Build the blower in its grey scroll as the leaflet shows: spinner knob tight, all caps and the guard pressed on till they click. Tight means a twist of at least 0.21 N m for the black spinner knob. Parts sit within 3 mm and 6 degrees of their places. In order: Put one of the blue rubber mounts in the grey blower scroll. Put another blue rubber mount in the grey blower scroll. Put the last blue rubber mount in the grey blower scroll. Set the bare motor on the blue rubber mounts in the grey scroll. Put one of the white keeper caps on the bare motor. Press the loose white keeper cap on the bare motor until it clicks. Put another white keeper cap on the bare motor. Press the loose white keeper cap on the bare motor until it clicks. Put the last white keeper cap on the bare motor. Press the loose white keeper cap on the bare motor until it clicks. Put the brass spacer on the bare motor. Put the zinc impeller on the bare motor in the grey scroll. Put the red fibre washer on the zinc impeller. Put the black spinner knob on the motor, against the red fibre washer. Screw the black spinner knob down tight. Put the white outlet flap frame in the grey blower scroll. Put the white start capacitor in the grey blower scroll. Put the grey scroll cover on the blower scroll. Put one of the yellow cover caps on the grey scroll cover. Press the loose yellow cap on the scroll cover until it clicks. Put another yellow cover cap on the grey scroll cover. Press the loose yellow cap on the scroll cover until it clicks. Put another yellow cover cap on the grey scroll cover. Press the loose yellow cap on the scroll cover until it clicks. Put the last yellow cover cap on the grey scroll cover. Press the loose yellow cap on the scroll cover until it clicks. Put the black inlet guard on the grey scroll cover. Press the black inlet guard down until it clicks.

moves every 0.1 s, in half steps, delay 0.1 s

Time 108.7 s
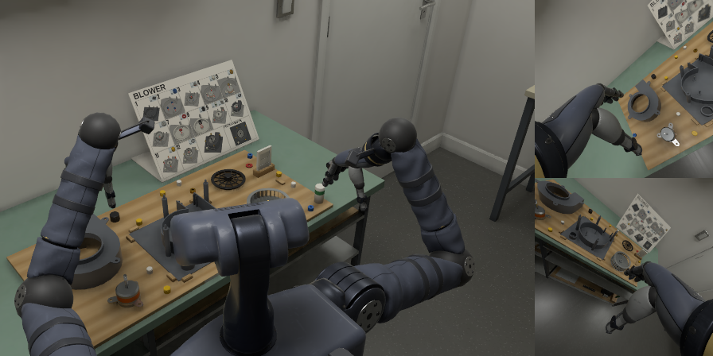C535 R545686506500600500439500579096t515488623i521606624m504606625r487607622l472604602e599704467 L411678493500600500561500421096t515512623i521394624m504394625r487393622l472396602e404685420

hold
B500500498
B500500491
B500500481
B500500472
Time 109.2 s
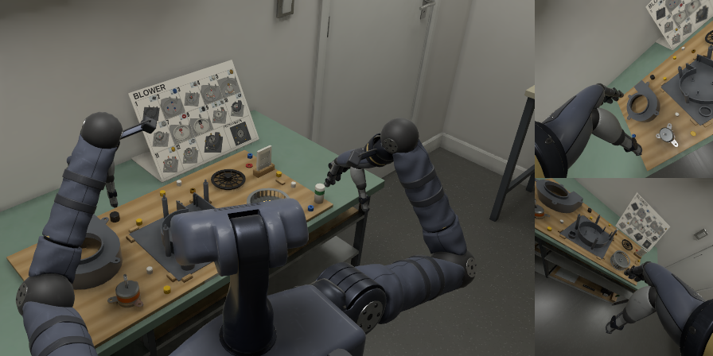C535 R549686504500600500441500581096t515488623i521606624m504606625r487607622l472604602e602704464 L414678495500600500559500419096t515512623i521394624m504394625r487393622l472396602e406685423

R504500499 L504500501 B500500464
B500500455
L502500500 B500500448
B500500441
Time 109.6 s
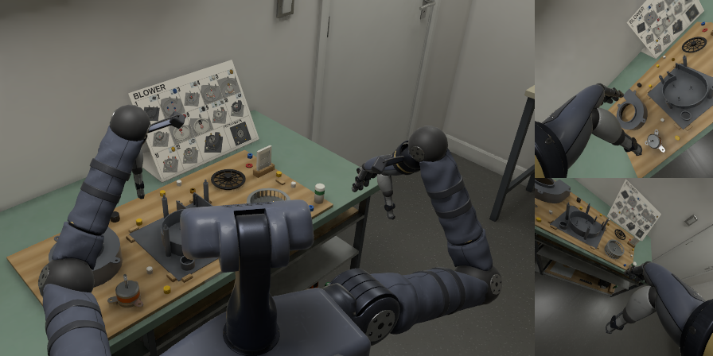C535 R563686498500600500450500587096t515488623i521606624m504606625r487607622l472604602e609704455 L429678504500600500550500413096t515512623i521394624m504394625r487393622l472396602e411685431

R502500499 L502498500 B500500435
B500500430
B500500426
B500500422
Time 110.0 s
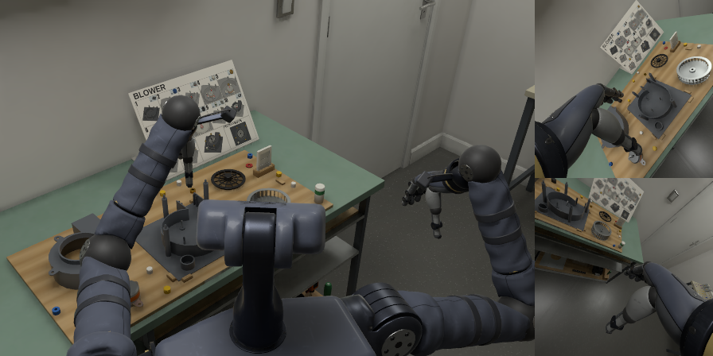C535 R588686484500600500468500595096t515488623i521606624m504606625r487607622l472604602e624705433 L457678517500600500532500405096t515512623i521394624m504394625r487393622l472396602e424685448

B500500420
L500500498 B500500419
B500500418
B500500419
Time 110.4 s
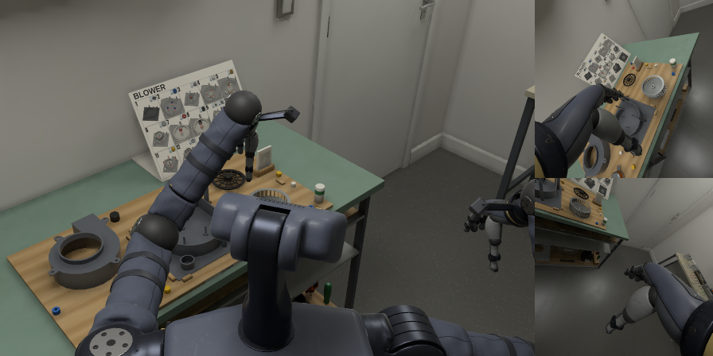C535 R613686460500600500492500600096t515488623i521606624m504606625r487607622l472604602e635705402 L494678523500600500508500400096t515512623i521394624m504394625r487393622l472396602e445685464

B500500421
B500500424
B500500427
B500500432
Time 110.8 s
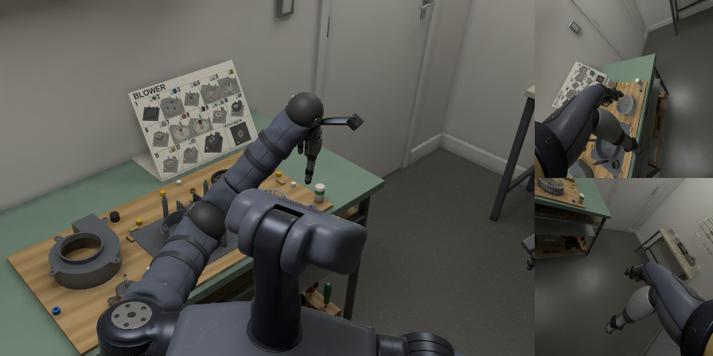C535 R631687431500600500516500599096t515488623i521606624m504606625r487607622l472604602e639705370 L530678521500600500484500401096t515512623i521394624m504394625r487393622l472396602e469685475

B500500438
B500500445
B500500453
L496500501 B500500460
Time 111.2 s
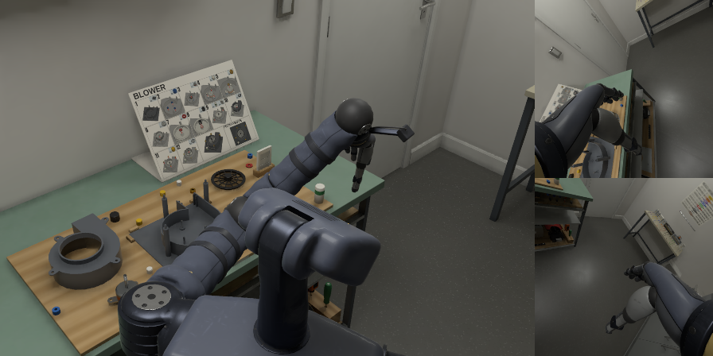C535 R640687405500600500535500594096t515488623i521606624m504606625r487607622l472604602e635705339 L559678512500600500465500406096t515512623i521394624m504394625r487393622l472396602e493685480

B500500468
R497500503 B500500477
L498498501 B500500487
R499498504 L497500503 B501500495
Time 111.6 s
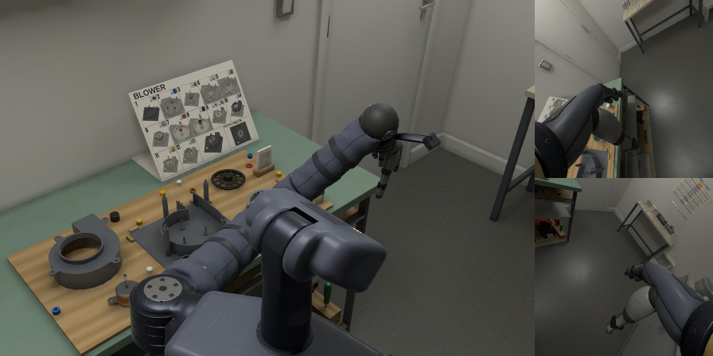C535 R642687395500600500542500591096t515488623i521606624m504606625r487607622l472604602e633705330 L569678508500600500458500409096t515512623i521394624m504394625r487393622l472396602e501685481

L497500503 B506500499
B515500500
B526500501
B536500501
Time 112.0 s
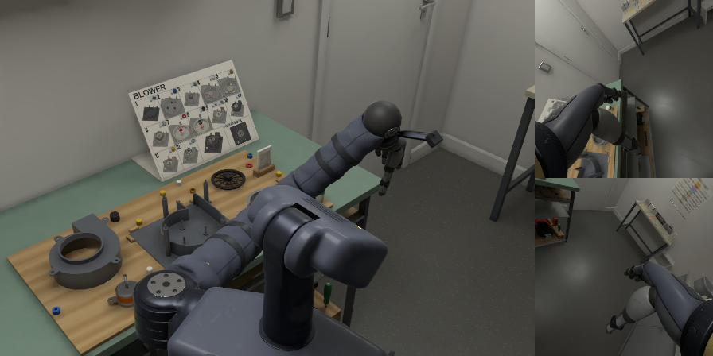C535 R644686400500600500542500591096t515488623i521606624m504606625r487607622l472604602e635704335 L571678513500600500458500409096t515512623i521394624m504394625r487393622l472396602e504685486

B545500500
B552500500
B558500500
B563500500
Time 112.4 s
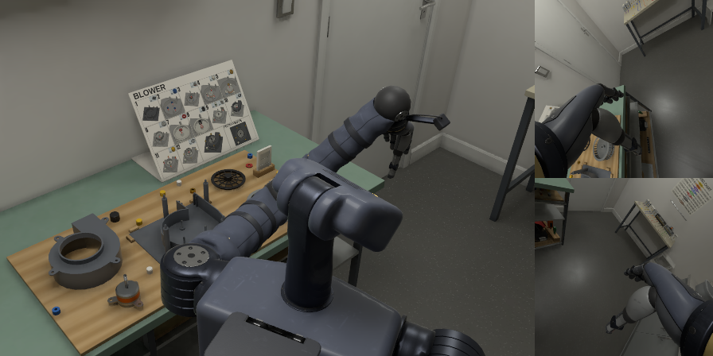C535 R652686417500600500542500591096t515488623i521606624m504606625r487607622l472604602e642704349 L579678530500600500458500409096t515512623i521394624m504394625r487393622l472396602e510685500

B567500499
B568500499
B568500500
B566500500
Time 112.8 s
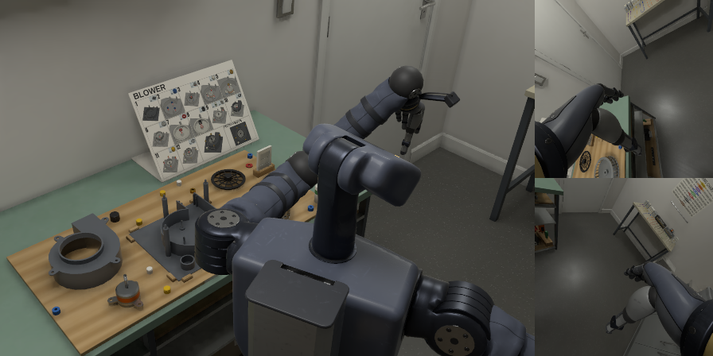C535 R666686447500600500542500591096t515488623i521606624m504606625r487607622l472604602e657704381 L594678560500600500458500409096t515512623i521394624m504394625r487393622l472396602e526685533

B562500500
B557500500
B551500500
B543500499
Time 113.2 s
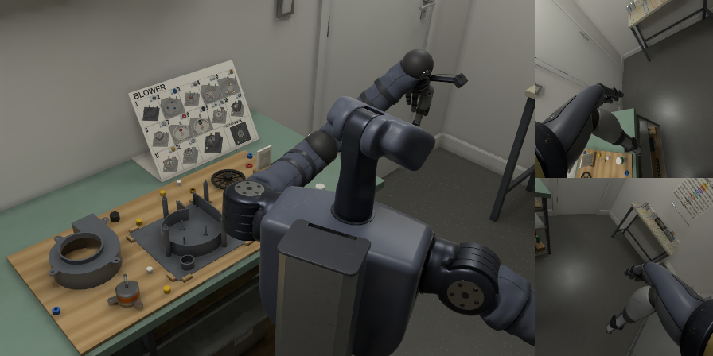C535 R676687468500600500542500591096t515488623i521606624m504606625r487607622l472604602e665704399 L603678581500600500458500409096t515512623i521394624m504394625r487393622l472396602e534685551

B534500499
B524500500
B514500500
B505500501
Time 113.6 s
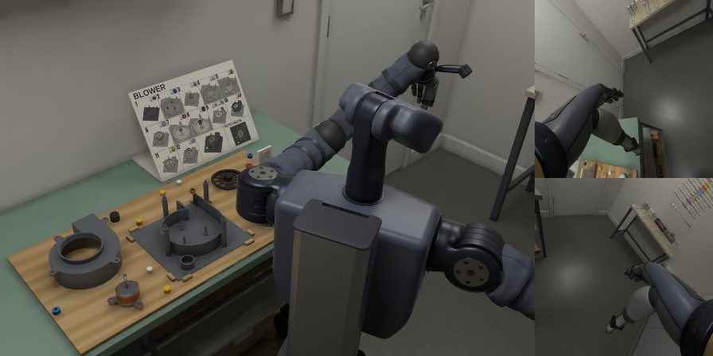C535 R682687480500600500542501591096t515488623i521606624m504606625r487607622l472604602e671704413 L609679593500600500458499409096t515512623i521394624m504394625r487393622l472396602e541685565

B500500507
B499500515
B500500525
R499500506 L497502505 B500500534
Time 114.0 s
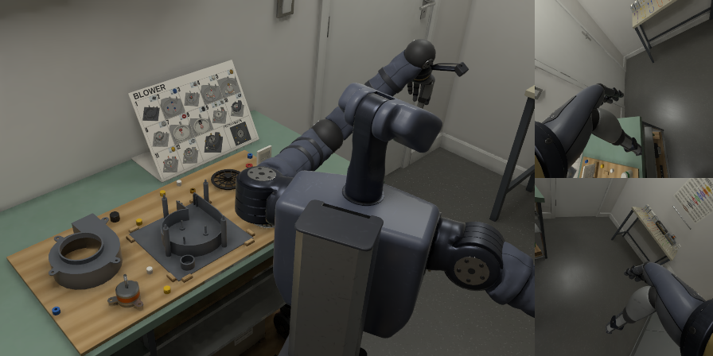C535 R681686483500600500540500592096t515488623i521606624m504606625r487607622l472604602e673704417 L605678594500600500460500408096t515512623i521394624m504394625r487393622l472396602e539685566

B500500542
B500500549
B500500556
L498500500 B500500563
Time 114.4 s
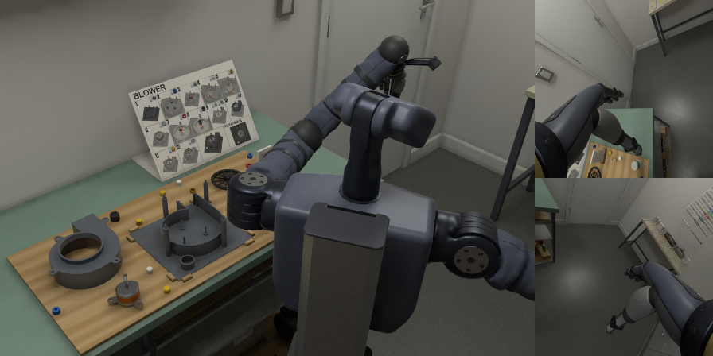C535 R676686502500600500527500596096t515488623i521606624m504606625r487607622l472604602e677704433 L586678602500600500473500404096t515512623i521394624m504394625r487393622l472396602e525686565

R498500501 L498500501 B500500568
R497500503 B500500573
B500500576
B500500579
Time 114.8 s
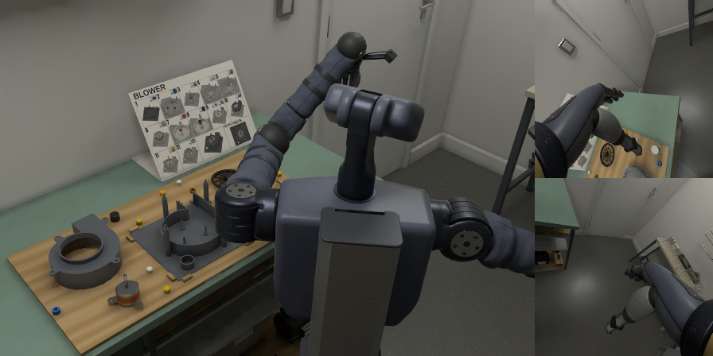C535 R663687530500600500506500600096t515488623i521606624m504606625r487607622l472604602e678704461 L554678608500600500494500400096t515512623i521394624m504394625r487393622l472396602e504686559

B500500581
L498500500 B500500582
B500500582
B500500580
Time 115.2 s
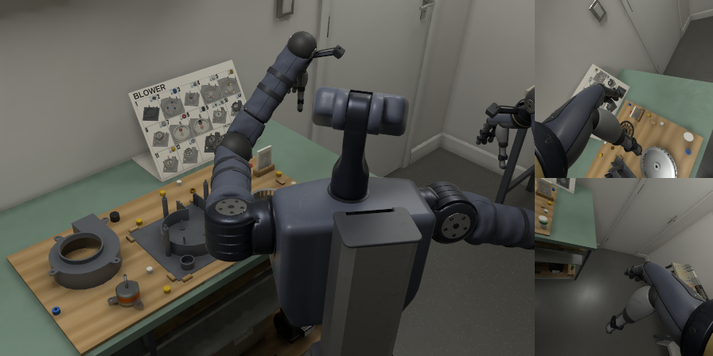C535 R641687557500600500482500598096t515488623i521606624m504606625r487607622l472604602e673704494 L516678607500600500518500402096t515512623i521394624m504394625r487393622l472396602e480686547

B500500578
B500500575
B500500571
B500500565
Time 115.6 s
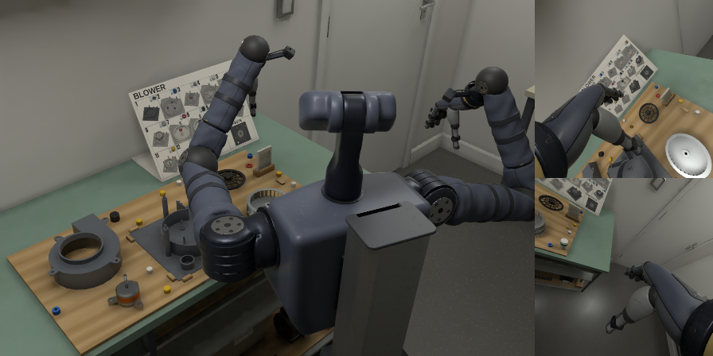C535 R615686577500600500459500591096t515488623i521606624m504606625r487607622l472604602e661704524 L482678596500600500541500409096t515512623i521394624m504394625r487393622l472396602e460686530

B500500559
L502498499 B500500552
R502500499 B500500545
B500500537
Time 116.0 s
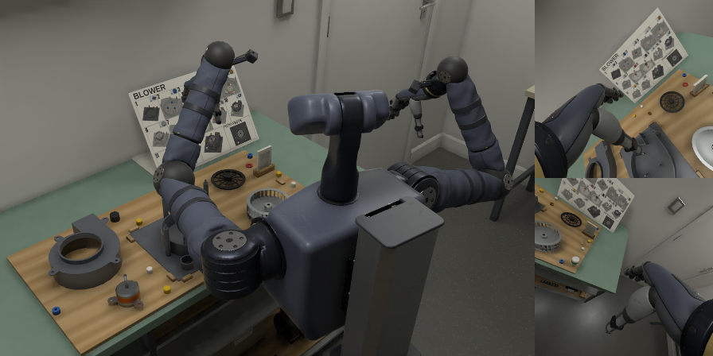C535 R593686588500600500444500583096t515488623i521606624m504606625r487607622l472604602e646704544 L459678584500600500556500417096t515512623i521394624m504394625r487393622l472396602e448686513

R502500499 L502500500 B500500529
B500500520
L502500500 B500500511
R504500499 L504500501
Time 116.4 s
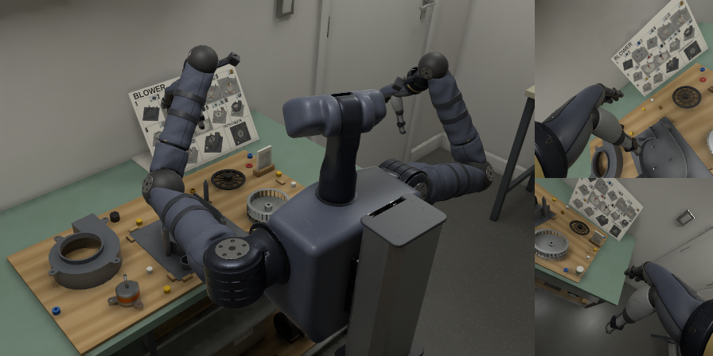C535 R583686591500600500438500578096t515488623i521606624m504606625r487607622l472604602e638704553 L449678577500600500562500422096t515512623i521394624m504394625r487393622l472396602e443686505

hold
hold
hold
hold
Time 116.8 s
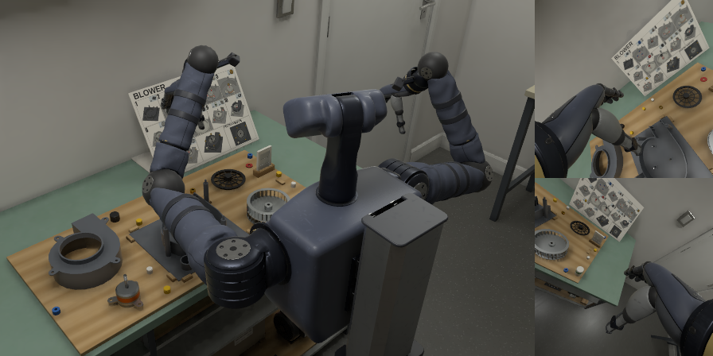C535 R583687591500600500438500578096t515488623i521606624m504606625r487607622l472604602e637704554 L449678577500600500562500422096t515512623i521394624m504394625r487393622l472396602e443686504

hold
Ri498500500m500488501r500494501l500499500
Ri496500500m500457488r500467498l502482507
Ri495500500m502442464r502438474l505451500
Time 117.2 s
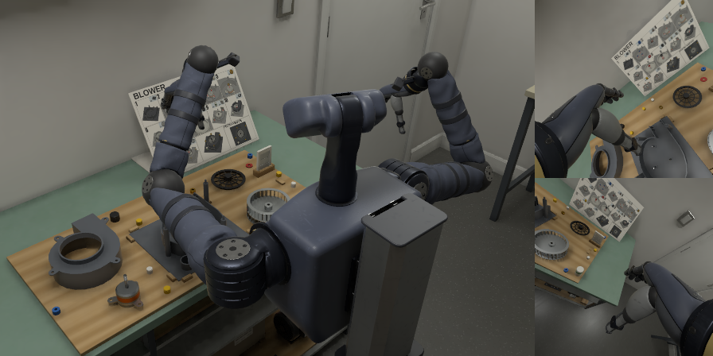C535 R583687591500600500438500578094t515488623i519606624m504589625r487596623l472600604e637704554 L449678577500600500562500422096t515512623i521394624m504394625r487393622l472396602e443686504

Rm502456455r502445453l507438474
Ri498500500m502480465r503469452l505456455
Rm501495485l503484459
Rm500498493r500499491l500499480
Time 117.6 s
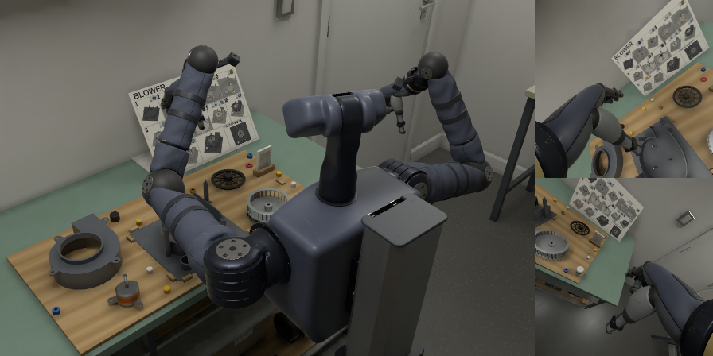C535 R583687591500600500438500578072t515488623i516604624m506544580r490540575l478538572e637704554 L449678577500600500562500422096t515512623i521394624m504394625r487393622l472396602e443686504

Rm500500495
R498492500t500507501i500493501r500501496l501500497 L500490500
R494476499t500512501i500489501e510470502 L499472498e493468496
R486478497502492499500t500513501i500488501e513466499 L491456485e477452486
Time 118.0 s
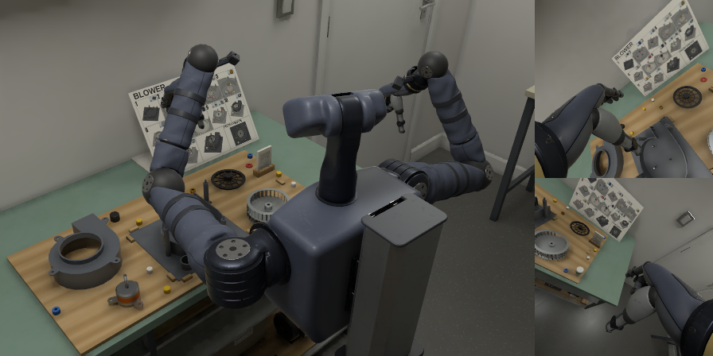C535 R583685592500600500438500578066t515492624i516601625m506544574r490540568l479538560e637704554 L449677577500600500562500422096t515512623i521394624m504394625r487393622l472396602e443685504

R475500494505480497500t500513500i500487500 L474450463e456446468
R463526491507470496500t500513500i500486500 L461462443e435458447
R455546489508468494500t500513500i500487500 L448488429e422480431
R453554488508466494500t500513500i500487500 L445510422e424500425
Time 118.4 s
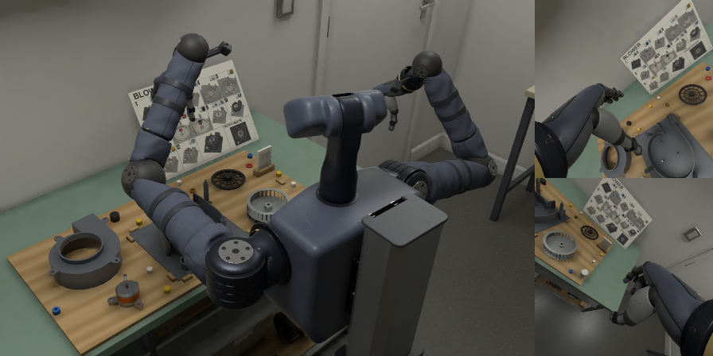C535 R576689590503600505424499565038t515510624i516582625m506544574r490540567l479539559e639702553 L442668566499600500562500422096t515512623i521394624m504394625r487393622l472396602e430674494

R453556488509466496500t500511500i500488500 L444520420e429508420
R453558490509466496500t500509500i500490500 L444520420e432504409
R455560491507466496500t500508500i500496500 L444518420e435490395
R455560489507466496500t500502500i499497500 L446520420e443484389
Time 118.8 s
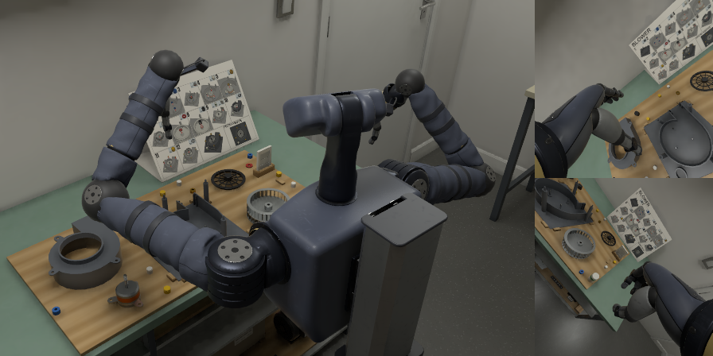C535 R567700589505599511411499546021t515521624i516570625m506544574r490540567l479539559e638706551 L431672551500600500562500422096t515512623i521394624m504394625r487393622l472396602e418675480

R455558489509466496500t500503500 L450524421e452484385
R455558489509466498500t500505499i500493499r500500499l500501500e494524490 L455536431e465496394
R455558491510468500500t500502500i500499500e491528494 L464556448e475522418
R454558493510468500500 L475564467
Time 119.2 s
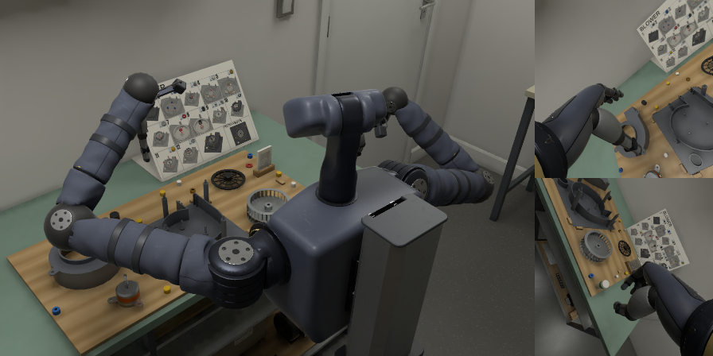C535 R555714586503598520402500519013t515527624i515566625m506544574r490540566l479539559e637711549 L420681534500600500562500422096t515512623i521394624m504394625r487393622l472396602e406675452

R454560493510466500500 L489554487
R454560493510466500500t500499500 L497534497
R457558491510466502500
R457556491510466502500 L500502500
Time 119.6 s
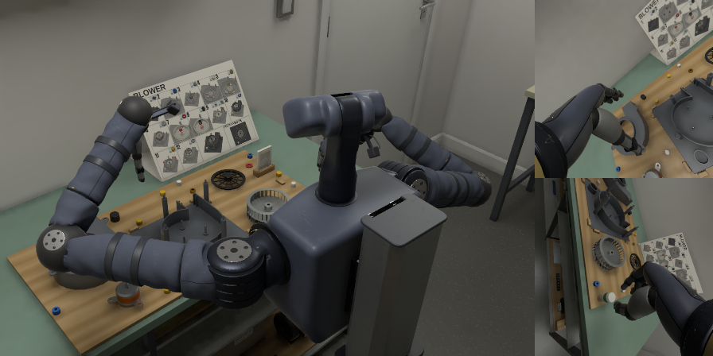C535 R546726585499596526400500497015t515526624i515568625m506544574r490540566l479539559e637713549 L418689532500600500562500422096t515512623i521394624m504394625r487393622l472396602e405679447

R454556493510466500500 L500500500
R458560494510470500500
R468566494506478501500
R481564495503488503500
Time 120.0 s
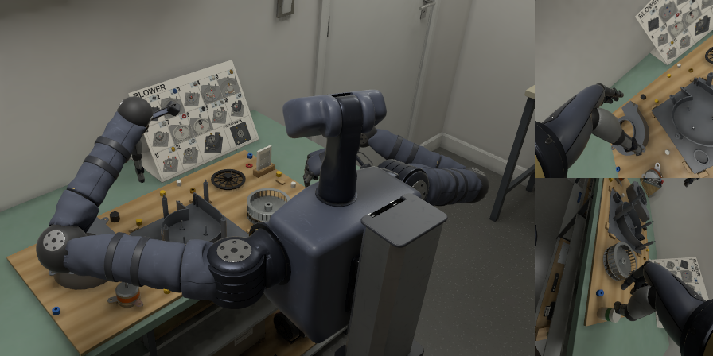C535 R537739584492594532404501473016t515525624i515568625m506544574r490540566l479539559e636711551 L418689532500600500562500422096t515512623i521394624m504394625r487393622l472396602e405679447

R492554500
R498538500
R498518500500500500500
hold
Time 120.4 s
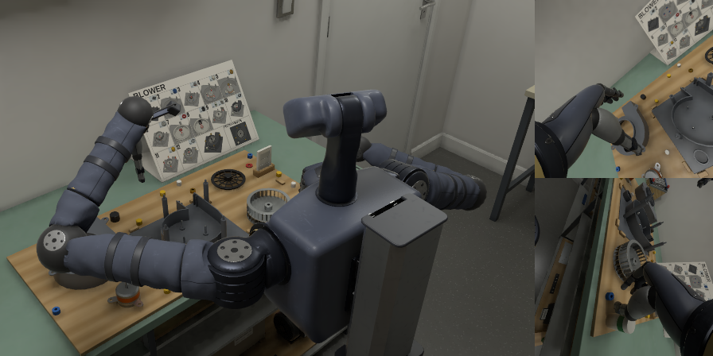C535 R535749583490594532405500470016t515525624i515568625m506544574r490540566l479539559e635716550 L418689532500600500562500422096t515512623i521394624m504394625r487393622l472396602e405679447

hold
hold
R504514501
R504528501
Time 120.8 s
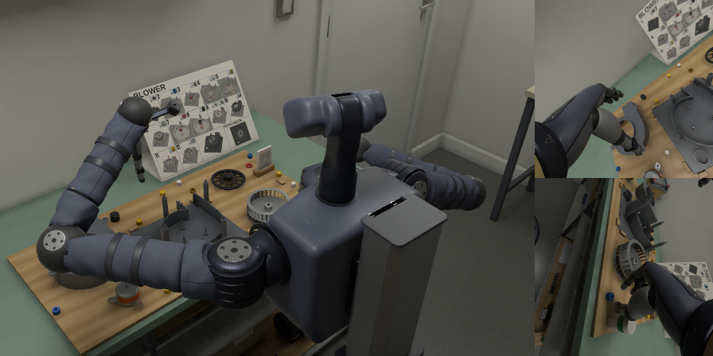C535 R535749583490594533405500470016t515525624i515568625m506544574r490540566l479539559e634716550 L418689532500600500562500422096t515512623i521394624m504394625r487393622l472396602e405679447

R502534499
R502532499
R500518498
R500506498
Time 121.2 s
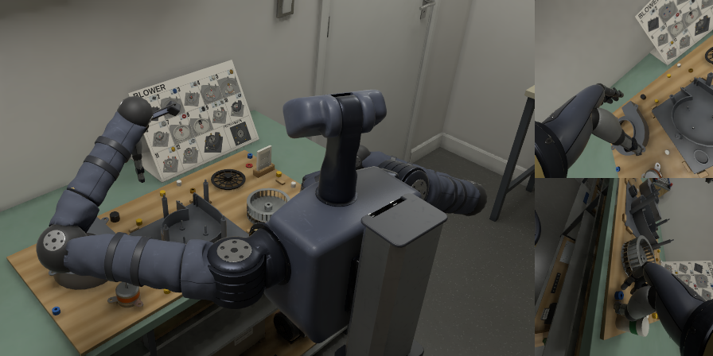C535 R536756583490594533405500470016t515525624i515568625m506544574r490540566l479539559e635719547 L418689532500600500562500422096t515512623i521394624m504394625r487393622l472396602e405679447

hold
Ri500501500
Rt500504500i500496500
R500500502t500505500
R499500504i500495500
Rt500504500i500494500
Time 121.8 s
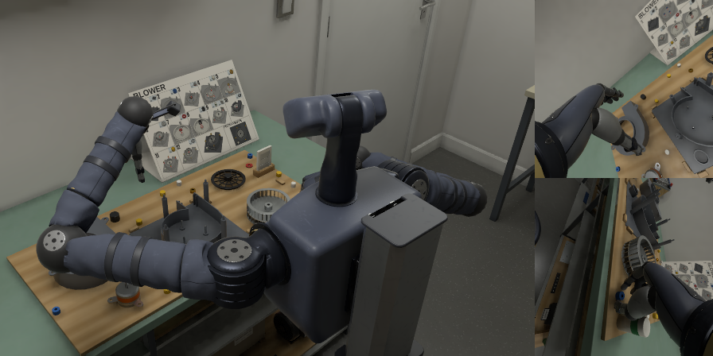C535 R535756583489594533405500470012t515528624i515566626m506544574r490540566l479539559e635719547 L418689532500600500562500422096t515512623i521394624m504394625r487393622l472396602e405679447

Rt500504500i500495500
hold
Rt500501500i500497499
Rt500505499i501493498m500500499r500500498l500500499
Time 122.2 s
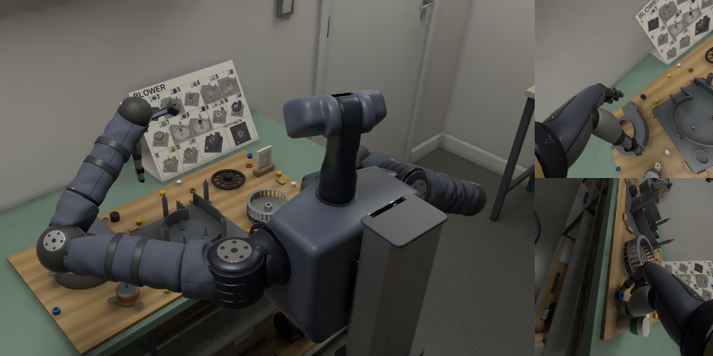C535 R535756584489594533405500470006t515532624i515562626m506544574r490540566l479539559e635719547 L418689532500600500562500422096t515512623i521394624m504394625r487393622l472396602e405679447

Rt501507498i502491497m500500497r500500497l500500497
R500498500t501505499i501494499
R500480500i501496499m500500497r500500497l501500498
R494456499i500496499m500500497l501501498
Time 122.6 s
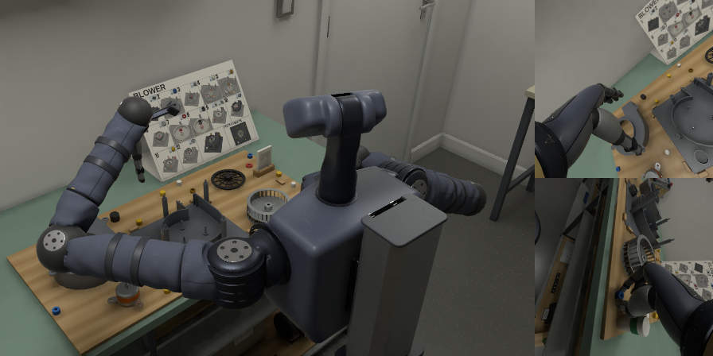C535 R535756584490594533405500470005t515532624i516560625m506544572r490540563l478540557e635719547 L418689532500600500562500422096t515512623i521394624m504394625r487393622l472396602e405679447

R477434494500502500500m500500497r500501498
R458426487500508500500e463490549
R434446475499518498500e435522554
R414472466500528500500e403556550
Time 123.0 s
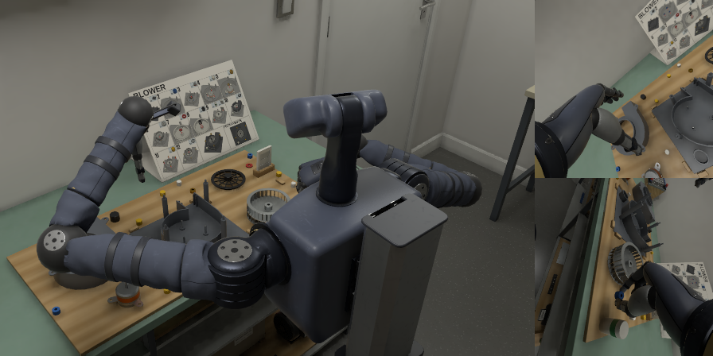C535 R531744582491594533404500472005t515532625i516560625m506544568r490541561l479541555e631716554 L418689532500600500562500422096t515512623i521394624m504394625r487393622l472396602e405679447

R402486461500530500500e380572542
R401492461500530502500e362572532
R401494459501530502500e357562520
R402496457502528500500t501506498i501495499r500501499e353550511
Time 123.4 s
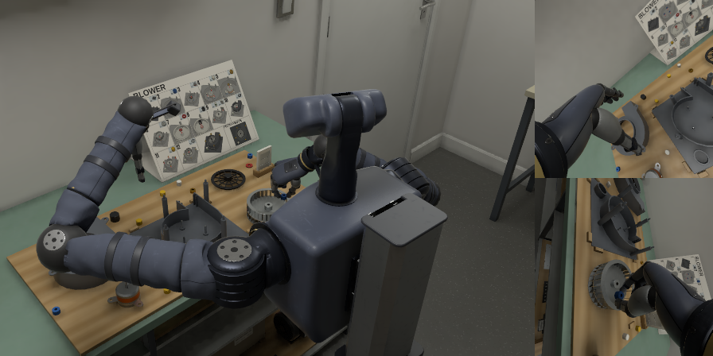C535 R511740575499594533400501494005t515532625i516560625m506544568r490541561l479541555e606729563 L418689532500600500562500422096t515512623i521394624m504394625r487393622l472396602e405679447

R403494457500528500500m500500499l500500499
R403494457500528500500
R403494459502530500500i501494498r500500499
R403496459502530500500
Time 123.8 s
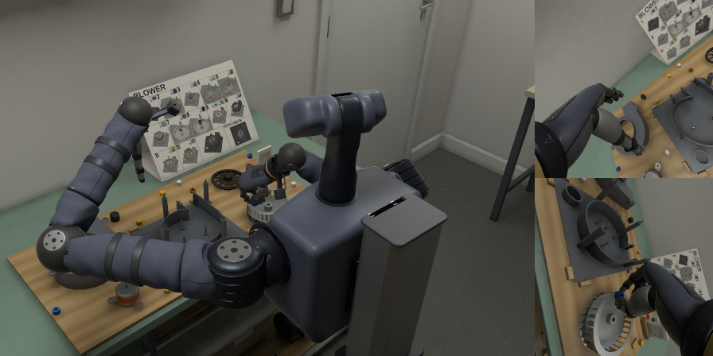C535 R490739566506594533401501515005t515532624i516560626m506544568r490542560l479541554e574738564 L418689532500600500562500422096t515512623i521394624m504394625r487393622l472396602e405679447

R401498459500528500500m500500499r500500499
R402500457500526500500t501507498i501494498l500500499e390472485
R413514460501526502500t501508498i501493498m500500498r500501498e415454503
R430528468501522502500t501509498i501492498m500500497l500501498e438454507
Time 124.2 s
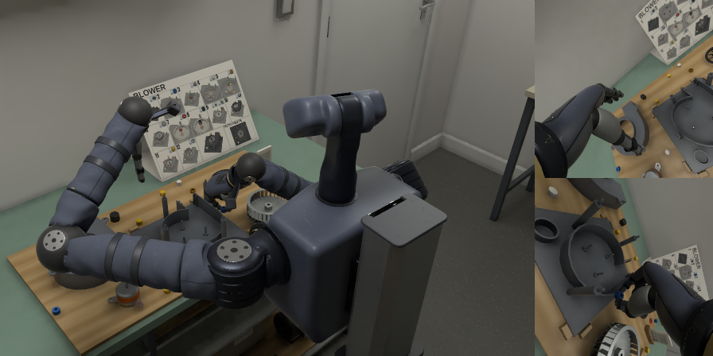C535 R469738556513594531407501536005t515532624i516560625m506544567r490541559l478541554e547735560 L418689532500600500562500422096t515512623i521394624m504394625r487393622l472396602e405679447

R459538484500512502500r500501498e471480499
R485538494t501508498m500501498r500501498e499504496
R499526498t501507498i501493497e509510498
Rt501504499i500495498m500500501r499500500
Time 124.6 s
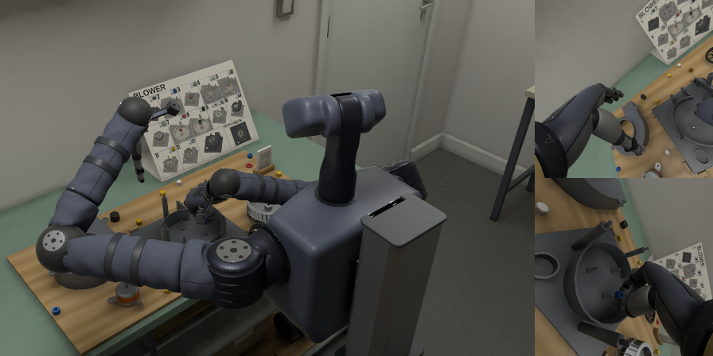C535 R459746552516594530411500546005t515533624i516560626m506545564r490543557l478542552e540731560 L418689532500600500562500422096t515512623i521394624m504394625r487393622l472396602e405679447

Ri500496499m500499502r500499502l501499502
Rm500499503
R502502500r500499502
R503506503
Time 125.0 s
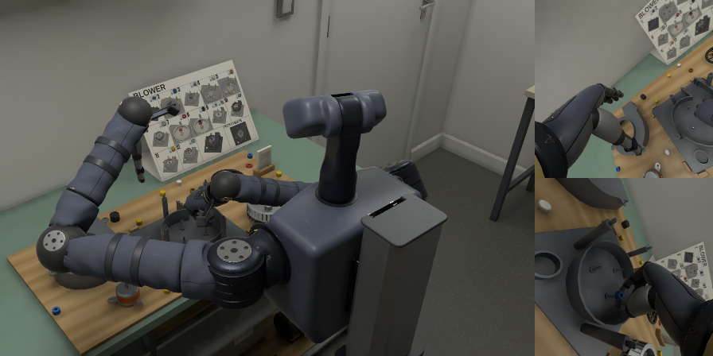C535 R459747552516594530411500546005t516532624i516561626m506544565r490542558l479541553e540731560 L418689532500600500562500422096t515512623i521394624m504394625r487393622l472396602e405679447

R503508505
R501510504
R500512502
R498512500t500504499m500500501r500500501l500500501
